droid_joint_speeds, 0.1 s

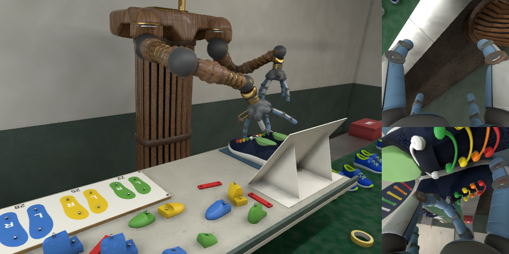R joints 18 88 -107 118 53 -53 -7, 554 193 131, 27 47 -84, -55 79 27, 0, tips 0 -7 163, 131 0 168, 0 8 163, -131 0 169. L joints -56 -66 103 135 81 -116 97, 267 605 220, 0 0 -100, 0 -100 0, 195, tips 0 110 179, 110 0 179, 0 -110 179, -110 0 179. Torso joints 489. Base. Camera 1336 -947 557, -74 60 -31, 62 79 4

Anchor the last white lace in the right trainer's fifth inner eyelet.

[0.00, 0.01, 0.02, 0.00, 0.02, -0.01, 0.00, 1.00, 0.000, 0.000, 0.000, 0.000, 0.000, 0.000, 0.000, 0.000, 0.000, 0.000, 0.000, 0.000, 0.00, 0.00, 0.00, 0.00, 0.00, 0.00, 0.00, 0.00, 0.000, 0.000, 0.000, 0.000, 0.000, 0.000, 0.000, 0.000, 0.000, 0.000, 0.000, 0.000, 0.000, 0.000, 0.000, 0.00]
